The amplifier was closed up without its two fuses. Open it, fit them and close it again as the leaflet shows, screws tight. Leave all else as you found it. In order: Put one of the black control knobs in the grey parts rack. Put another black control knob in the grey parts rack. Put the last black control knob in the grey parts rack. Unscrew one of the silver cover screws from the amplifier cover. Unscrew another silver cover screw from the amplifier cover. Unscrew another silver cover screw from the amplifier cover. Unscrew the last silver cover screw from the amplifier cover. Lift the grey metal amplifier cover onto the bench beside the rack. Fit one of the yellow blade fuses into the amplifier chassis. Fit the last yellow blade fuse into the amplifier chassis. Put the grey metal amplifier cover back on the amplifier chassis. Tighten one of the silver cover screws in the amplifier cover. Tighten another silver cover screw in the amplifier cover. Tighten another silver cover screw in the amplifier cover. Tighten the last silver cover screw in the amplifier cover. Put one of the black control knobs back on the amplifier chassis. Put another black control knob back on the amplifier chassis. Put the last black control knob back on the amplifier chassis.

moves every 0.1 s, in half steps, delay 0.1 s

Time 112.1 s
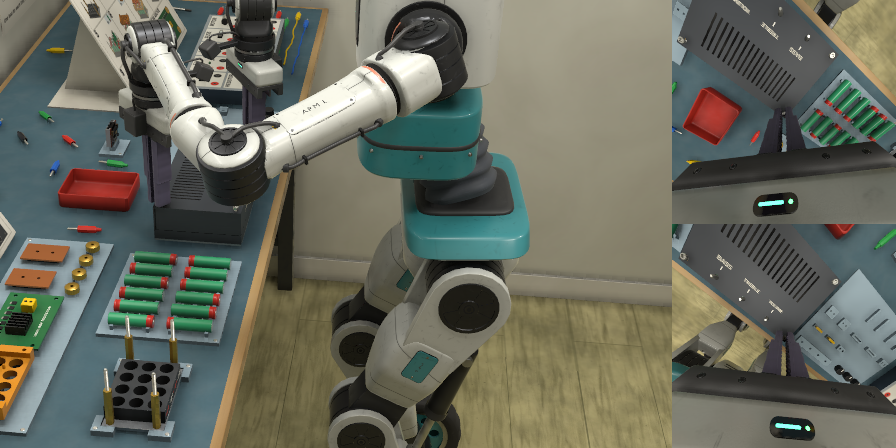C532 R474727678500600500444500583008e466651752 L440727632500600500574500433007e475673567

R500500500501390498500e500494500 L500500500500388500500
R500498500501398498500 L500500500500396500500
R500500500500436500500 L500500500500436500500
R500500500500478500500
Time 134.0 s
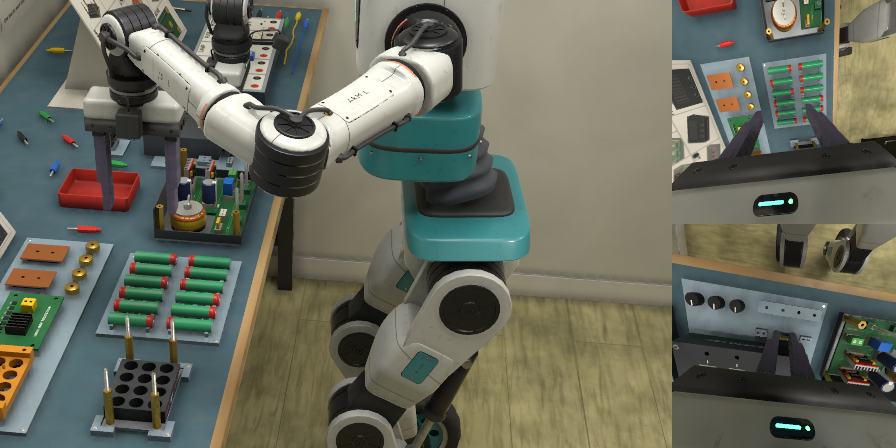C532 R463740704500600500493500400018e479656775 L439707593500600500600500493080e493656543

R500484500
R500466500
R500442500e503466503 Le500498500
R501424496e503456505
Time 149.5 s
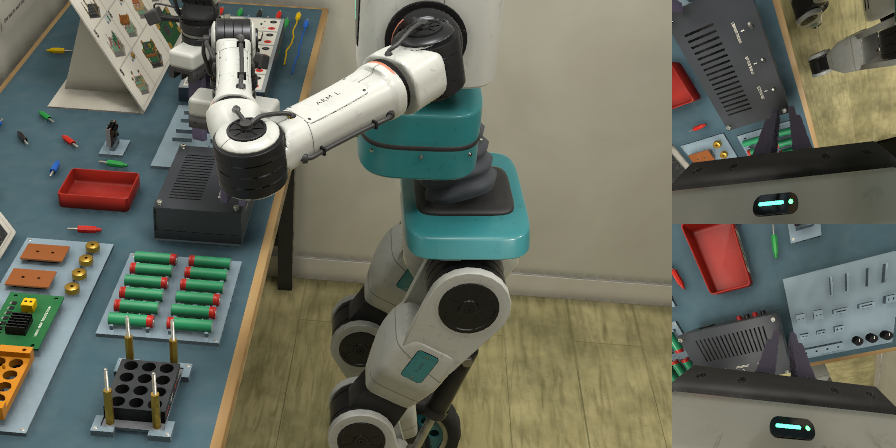C532 R452723682500600500534500594019e468649756 L470724630500600500597500475018e481664556

R477496494500400500500e496500491
R479498492500398500500e496502491
R481500493500400500500e498500493
R481504495499410502500e498502493
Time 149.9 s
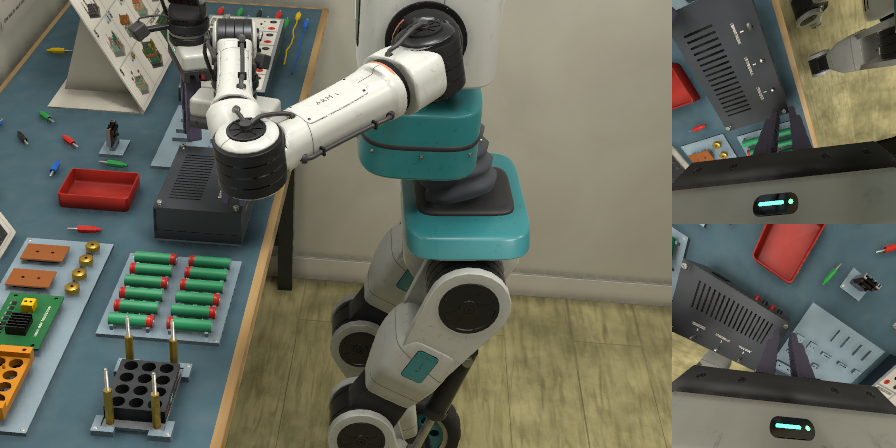C532 R447723681500600500458500591019e467650753 L470724630500600500597500475018e481664556

R483510495499424502500e498506493
R490508497500454500500
hold
R500500500500498500500
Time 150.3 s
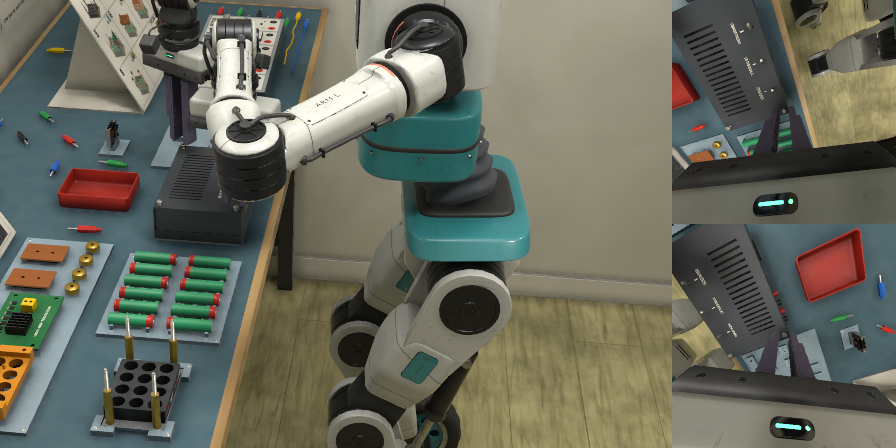C532 R443724680500600500417500556019e466650751 L470724630500600500597500475018e481665556

hold
R500502500 L500502500
R500508500500496500500 L500508500500498500500
R500514500500492500500 L500514500500494500500
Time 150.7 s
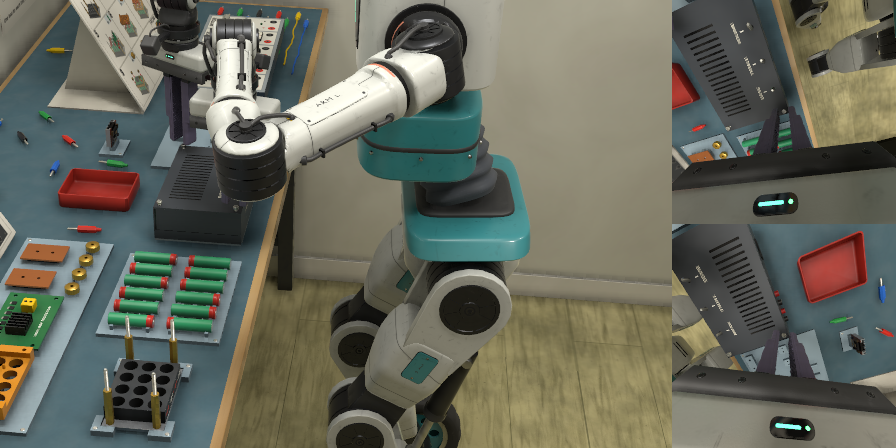C532 R443725680500600500416500554019e466650751 L470724630500600500597500475018e481665556

R500514500 L500516500
R498512499 L500514500
hold
R500502500
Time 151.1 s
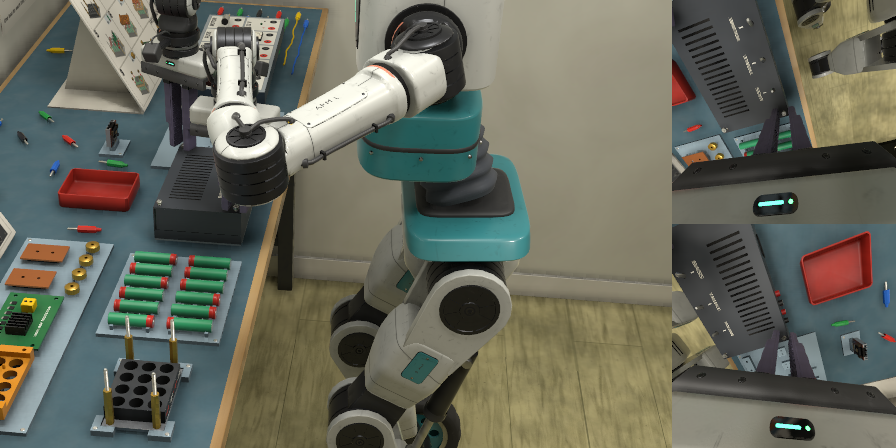C532 R443728680500600500414500552019e466652751 L470728630500600500597500478018e481666556

hold
hold
R500500500500502500482 L500500500500502500482
R500500500500506500500 L500500500500506500500
R500500500500508500500 L500500500500508500500
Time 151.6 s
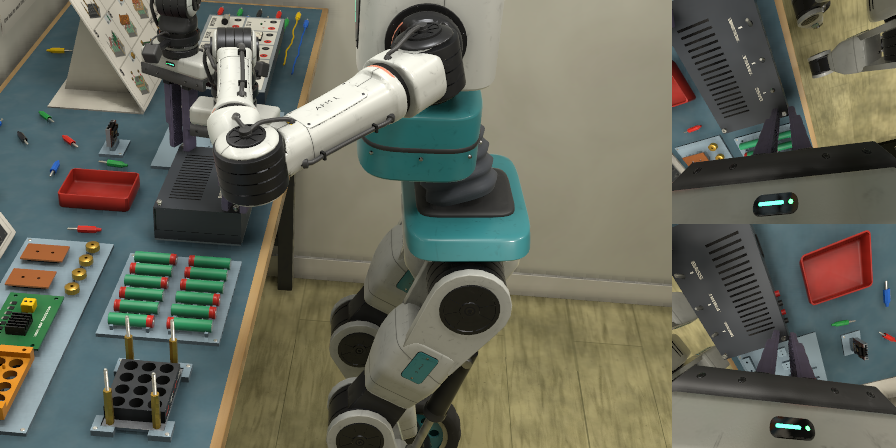C532 R443728680500600500415500553019e466652751 L470728630500600500597500476018e481667556

R500498500500514500500 L500500500500514500500e501494498
R500500500500550500500 L500500500500550500500
R500500500500592500500 L500500500500592500500
R500500500500608500500e500500500 L500500500500608500500
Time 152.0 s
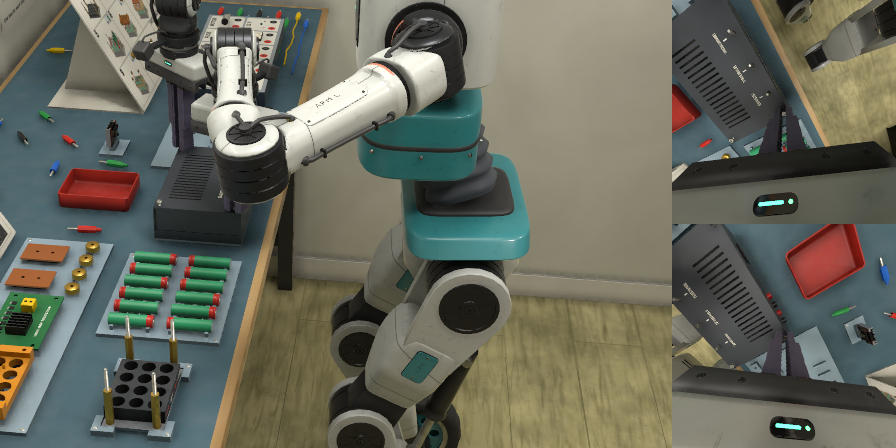C532 R443728680500600500434500575008e466652751 L470728630500600500586500449008e481666556

R500500500500610500500 L500500500500610500500e498488499
R500500500500612500500 L500500500500612500500
R501500498500612500500 L500500500500612500500
R501500498500612500500e500496500 L500500500500612500500
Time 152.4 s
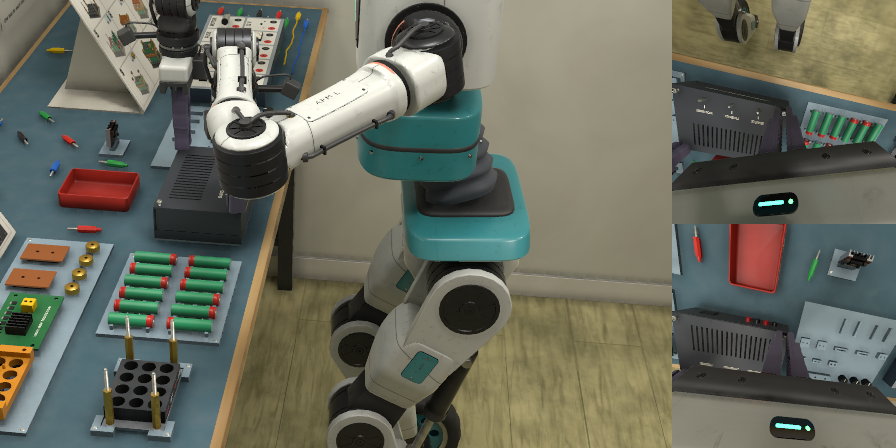C532 R443728680500600500503500600008e466652751 L470728630500600500529500404008e481664555

R501500498499612502500 L502500501500612500500
R501500498499610502500 L500500500500612500500
R501500498500610500500e500500500 L500500500500612500500e498490501
R501500498498612499500 L500500500500610500500
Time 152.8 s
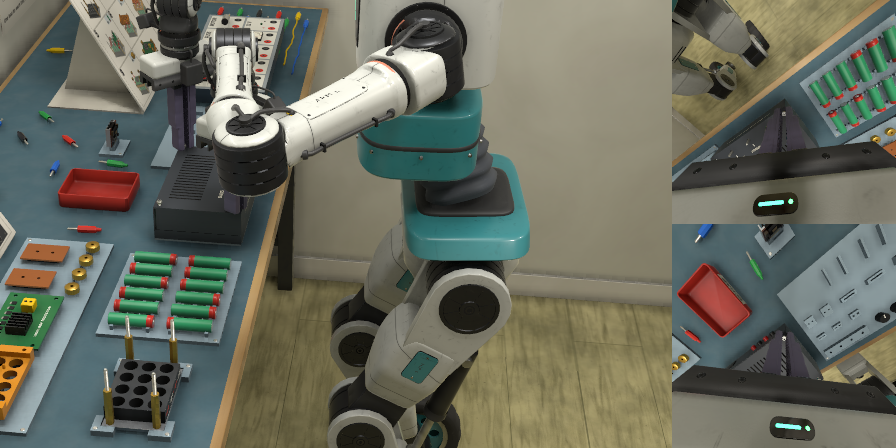C532 R443728680500600500584500555008e466652751 L470728630500600500437500422008e481663555

R499500498498612499500 L500502500500610500500
R499500498500612500500e500496500 L500502500500612500500
R499500498500612500500 L500502500500612500500
R499500498500612500500 L500502500499612502500
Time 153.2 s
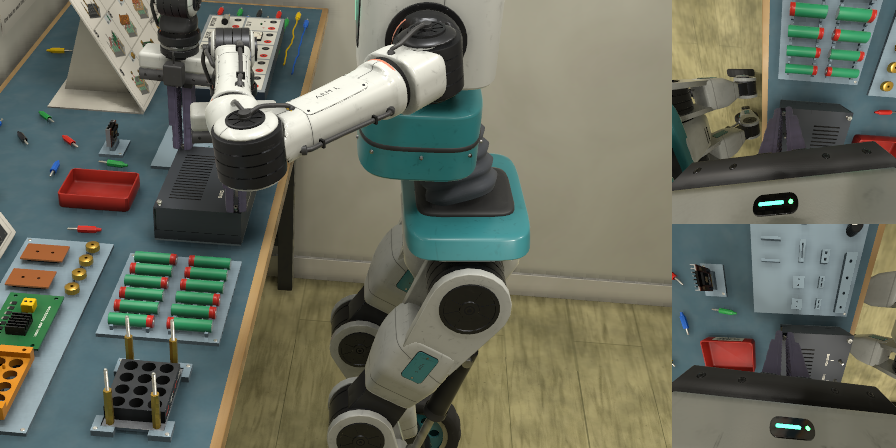C532 R444728680500600500596500472008e466652751 L470728630501600500400501496008e481661555

R499500498500612500500e500498500 L500502500500612500500e498490499
R499500498500610500500 L500502500500612500500
R499500498499610502500 L500502500502612501500
R499500498499612502500e500498500 L500502500502612501500
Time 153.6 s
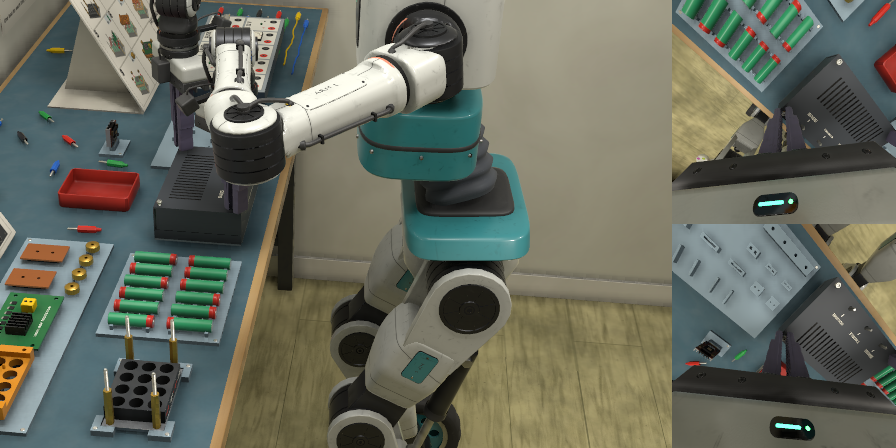C532 R444728680500600501542500409008e466652751 L470728630500600500432500574008e480659556

R499500498498612501500 L500502500500610500500
R498500499498612499500 L500502500500610500500
R498500499498612499500e501498502 L500502500500612500500
R498500499500612500500 L500502500500612500500
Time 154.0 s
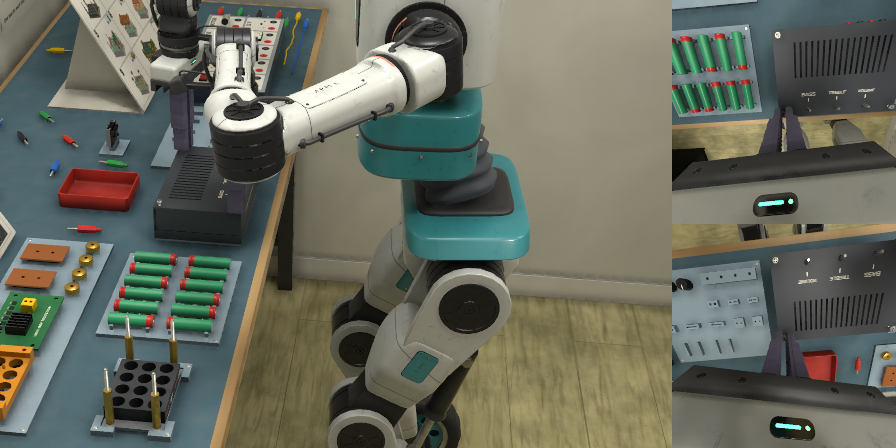C532 R444728680500600500458500409008e466653751 L470728630500600500511500599008e480659556

R498500499500612500500 L500502500500612500500e501492496
R498500499499610502500 L500502500500612500500
R498500499499602502500 L500502500501604498500
R498500499500564500500 L500502500501564498500
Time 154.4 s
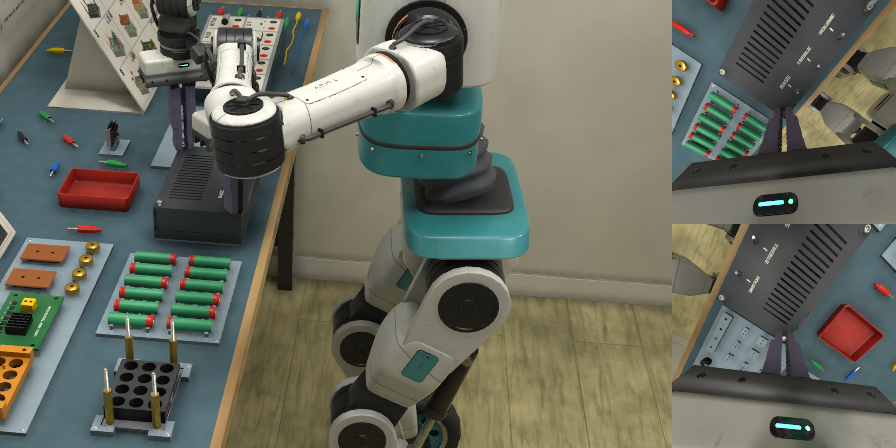C532 R443728680500600500404500471008e466652751 L470728630499600499582501557008e480657556

R498500499500522500500
hold
hold
R498500499500502500514 L500502500500502500514
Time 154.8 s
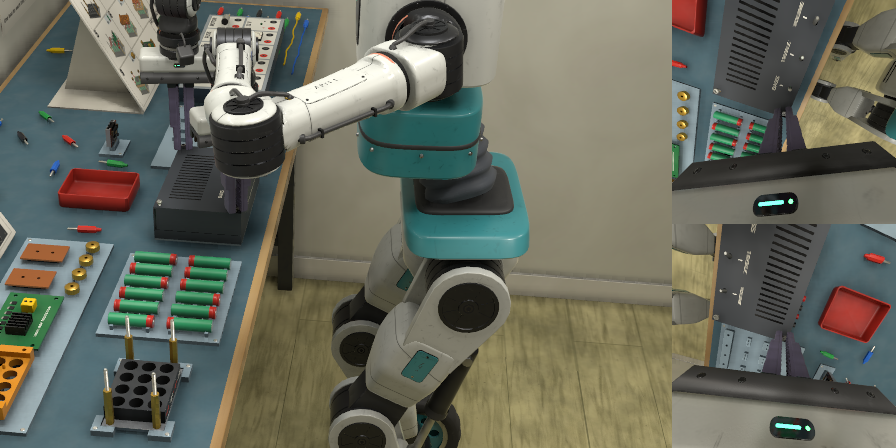C532 R443728680500600500400500490008e466653751 L470728630500600500591500541008e480657556

R498500499500504500508 L500502500500504500508
R498500499500498500500 L500502500500498500500
R498500499499482502500 L500502500500482500500
R498500499499444502500 L500502500500444500500
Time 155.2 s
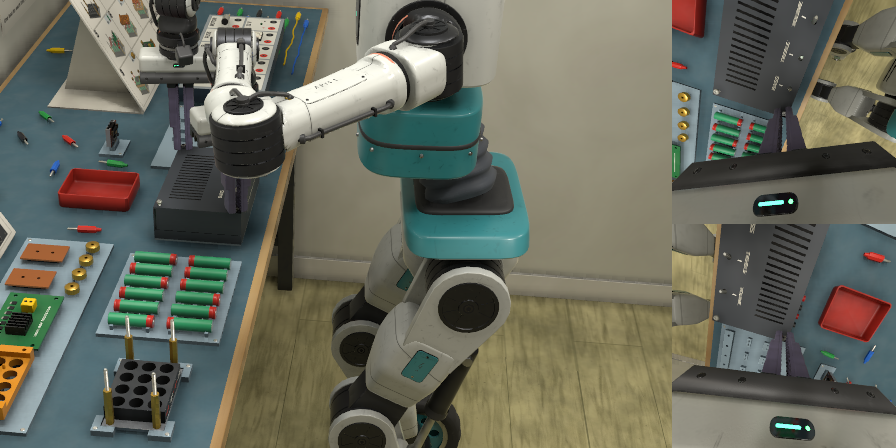C532 R443728680500600500401500489014e466653751 L470728630500600499591500541016e480657556

R502500501500406500500e498494499 L499500502500406500500e499498498
R502500501500390500500 L500498500500390500500
R500500500500388500500 L500498500500388500500
R500500500500388500500 L500500500500388500500
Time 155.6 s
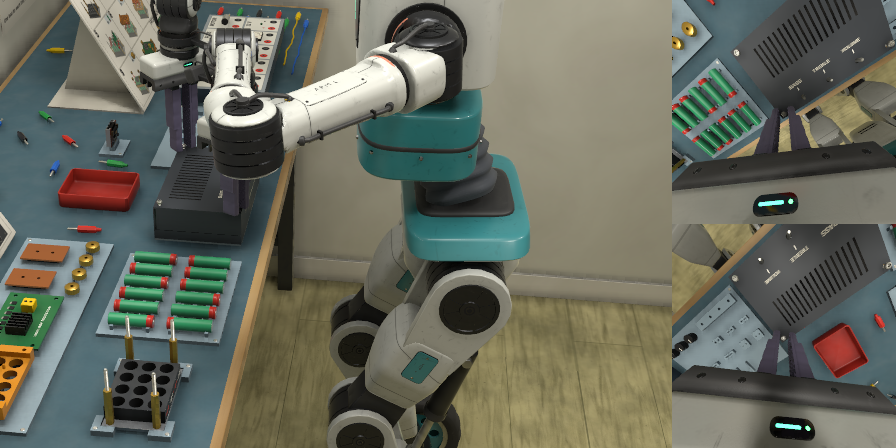C532 R443728680500600500431499427016e466652751 L470728630500600500543500590016e480657556

R500500500502388501500e501494498 L500500500500388500500
R500500500502388501500 L500500500500388500500
R500500500500388500500 L500500500500388500500
R500500500500388500500 L500500500500388500500e499498502
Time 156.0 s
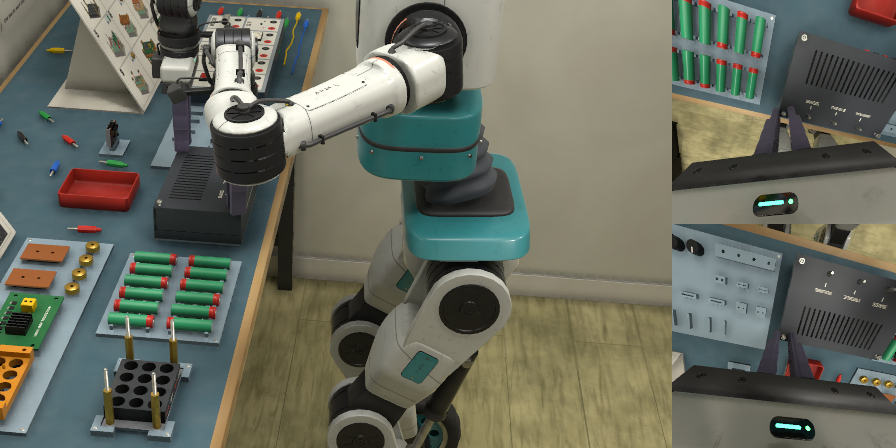C532 R443728680500600500511500401016e466652751 L470728630500600500459500591016e481659555

R500500500500388500500e500498500 L500500500500388500500
R500500500500388500500 L500500500500388500500
R500500500502388501500 L500500500498388499500
R500500500502388501500e498498499 L500500500498388499500
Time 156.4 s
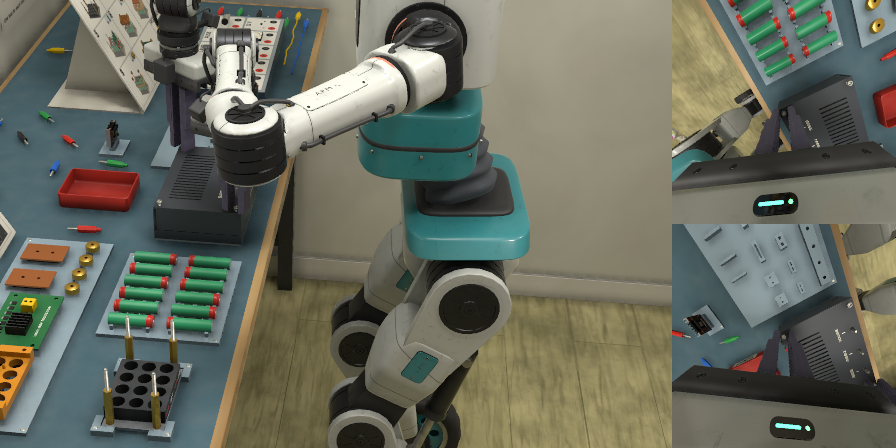C532 R443728680500600500582500443016e466652751 L470728630500600500404500528016e481659555

R500500500500388500500 L500500500500388500500
R500500500500388500500 L500500500500388500500
R499500502500388500500e499498502 L500500500500388500500
R500500500500388500500 L500500500500388500500
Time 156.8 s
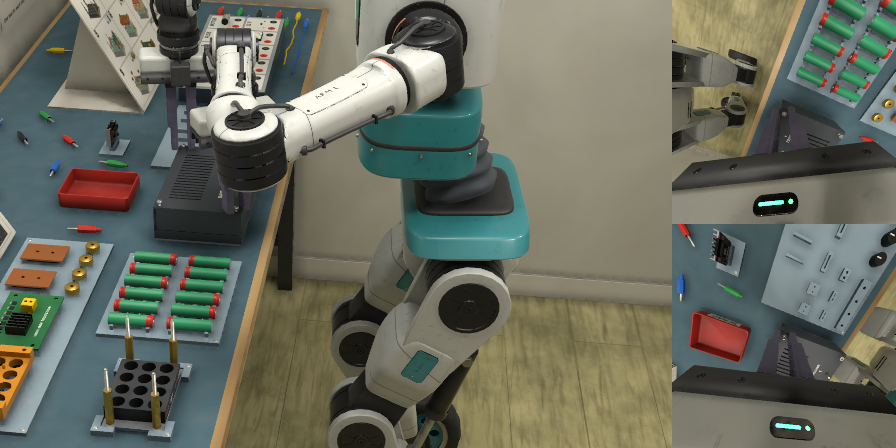C532 R443728680500600500597500526016e466653751 L470728630500600500416500445016e481661555

R500500500500388500500 L500500500500388500500
R500500500500388500500e498498499 L500500500500388500500
R500500500500388500500 L500500500500388500500e501504498
R500500500500388500500 L500500500500388500500
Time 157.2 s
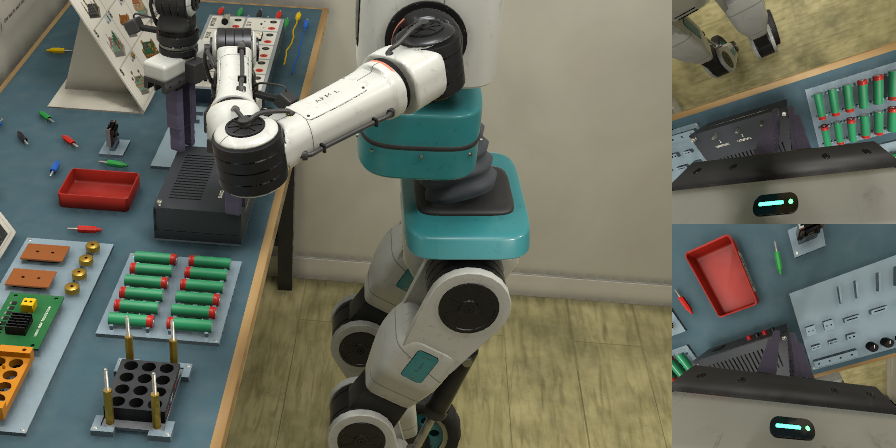C532 R443728680500600500543500590016e466652751 L470728630500600500487500401016e481663555

R500500500500388500500e499498502 L500498500500388500500
R500500500500388500500 L500500500500388500500
R500500500500388500500 L500500500500388500500
R500500500498390499500 L500500500500388500500e501506498
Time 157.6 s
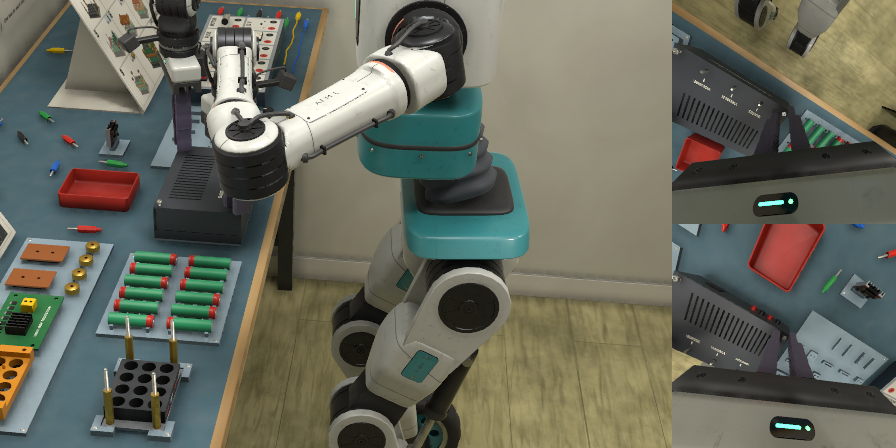C532 R443728680500600501459500591016e466652751 L470728630500600500567500426016e481665556

R500500500498396499500e501496502 L500500500500396500500e498500499
R500498500500436500500 L500500500500436500500
R500498500500478500500
hold
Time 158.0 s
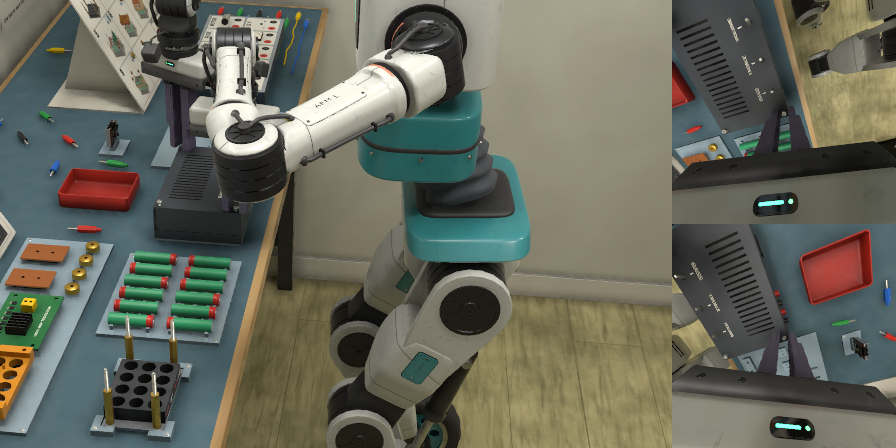C532 R443727680500600500414500552016e466652751 L470728630500600500597500478016e481665556

hold
R500500500500504500484 L500500500500502500484
R500500500500506500500 L500500500500506500500
R500500500500508500500 L500500500500508500500
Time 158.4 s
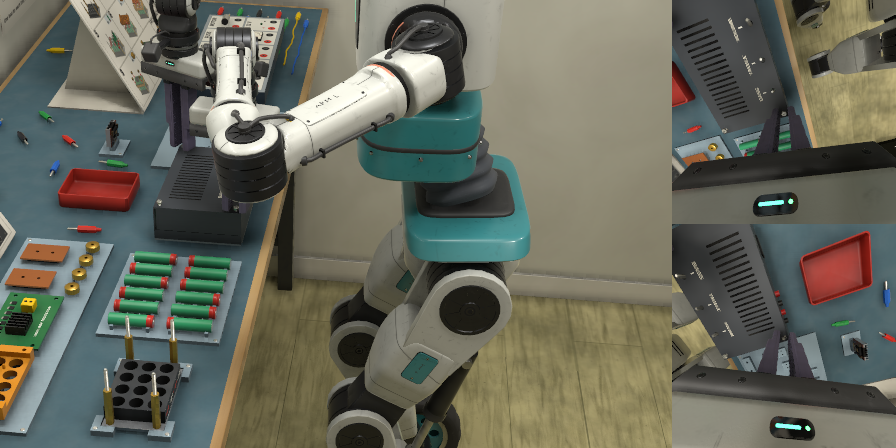C532 R443727680500600500415500553016e466652751 L470728630500600500597500476016e481665556

R500500500500516500500 L500500500500514500500
R500502500500552500500 L500500500500552500500
R500502500500590500500 L500500500500592500500
R500502500500608500500e499500498 L500502500500608500500
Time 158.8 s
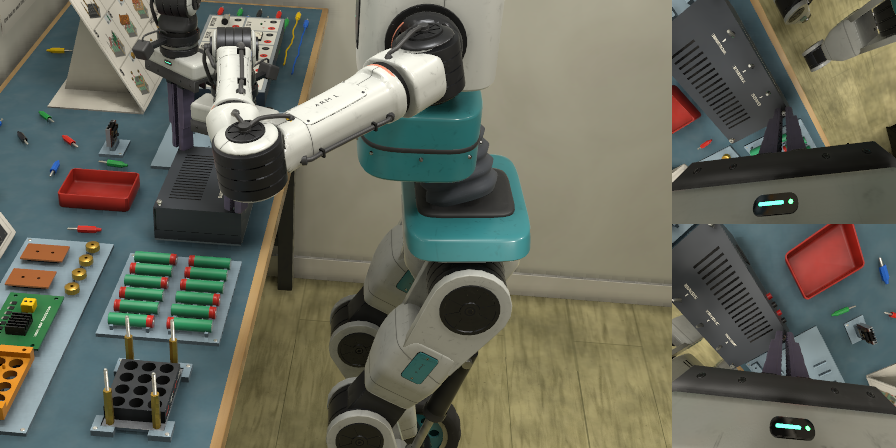C532 R443727680500600500427500569008e466652751 L470727630500600500590500457007e481665556

R500502500500612500500 L500502500500610500500
R500502500500612500500 L500502500500610500500
R500502500500612500500e499498496 L500502500501612498500
R500502500500610500500 L502502501501612498500
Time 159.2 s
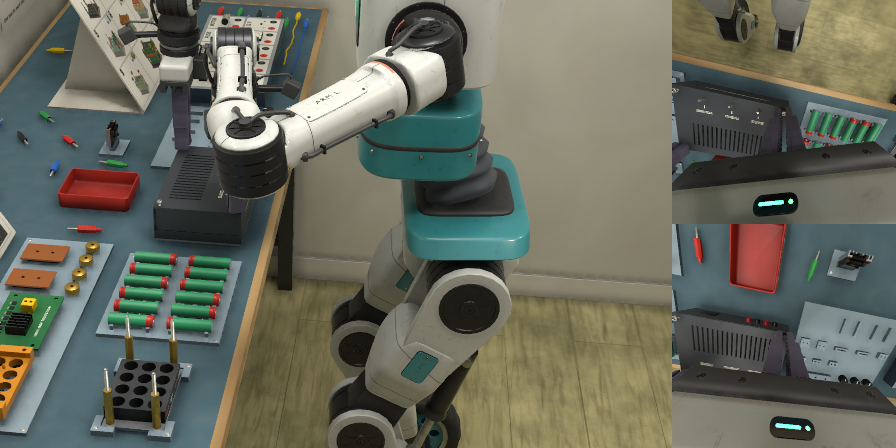C532 R443727680500600500514500599008e466653751 L470727630500600500518500402007e481664555

R501502498500610500500 L502502501500612500500e498490499
R501502498500612500500 L500502500500612500500
R501502498500612500500e500496500 L500502500500612500500
R501502498498612499500 L500502500500610500500
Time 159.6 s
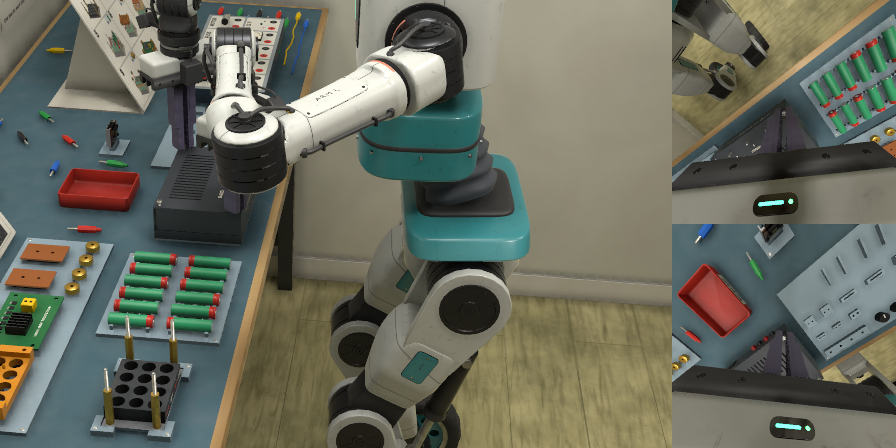C532 R443728680500600500584500554008e466653751 L470728630500600500437500422007e481662555

R499502498498612499500 L500502500500610500500
R499502498500610500500e500500500 L500502500500612500500
R499502498500610500500 L500502500500612500500
R499502498500612500500 L500502500500612500500
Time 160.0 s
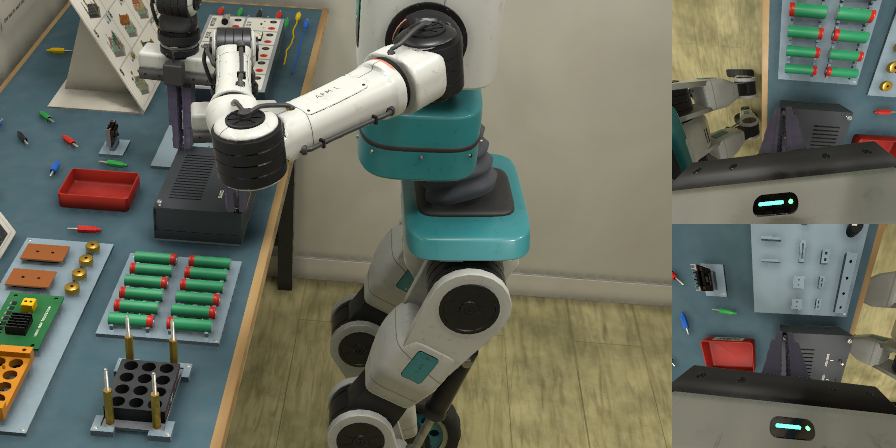C532 R443728680500600500596500472008e466652751 L470728630500600500400500497007e481661555

R499502498500612500500e498498501 L500502500500612500500e498488501
R499502498499612502500 L500502500500612500500
R499502498499612502500 L500502500500612500500
R497502497498612499500e500502500 L500502500500610500500
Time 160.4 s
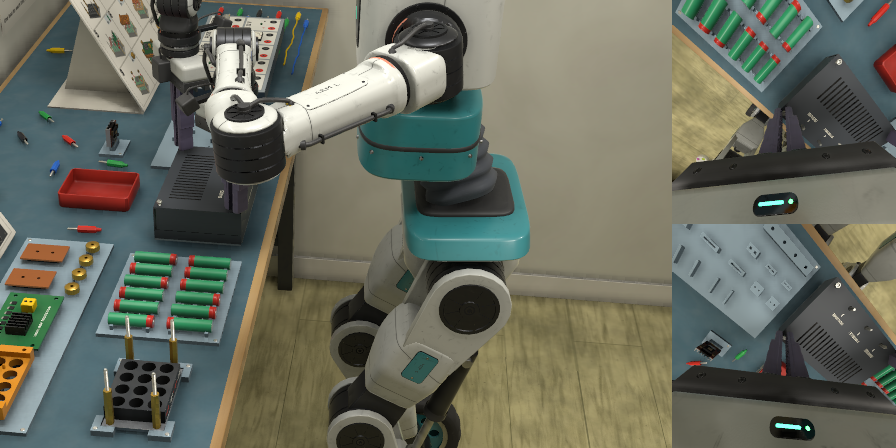C532 R444728680500600501541501409008e466652751 L470728630500600500432500574007e480659555

R496502499498612499500 L500502500500610500500
R496502499499610502500 L500502500500612500500
R496502499499610502500e502498501 L500502500501612498500
R498502499499612502500 L500502500501612498500
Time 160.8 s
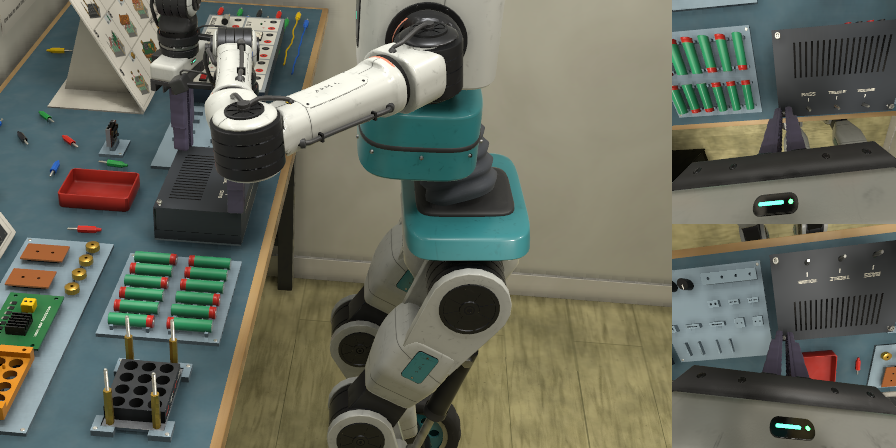C532 R444728680500600500468500405008e466653751 L470728630500600500501500600007e480659556

R498502499499612502500 L500502500500612500500e500492500
R498502499500612500500 L500502500500612500500
R498502499500604500500 L500502500500604500500
R498502499500564500500 L500502500500564500500
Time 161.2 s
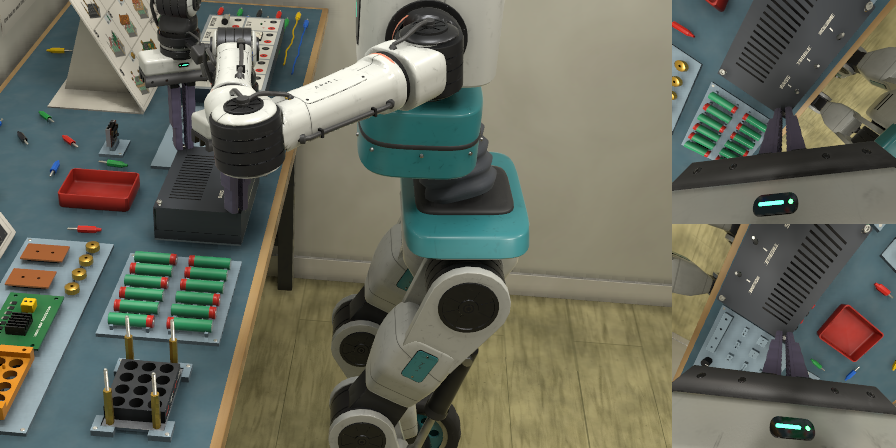C532 R444728680500600500404500472008e466652751 L470728630500600500582501557007e480657556

R498502499500522500500
hold
hold
R498502501500502500514 L500502500501502498515
